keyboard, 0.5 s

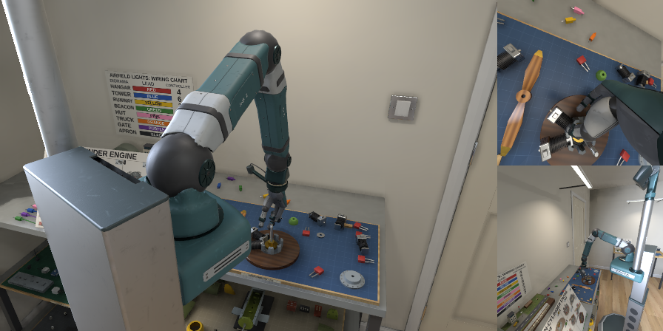R 51 719 956, -42 82 -40, 58 58 57, 19, tips 15 23 124, 15 70 125, 7 44 73. Base. Camera 794, 0 47 89, 100 1 0

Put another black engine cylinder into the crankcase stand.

> d113 r10 w54 k1 e6 j1 middle -1 0 1
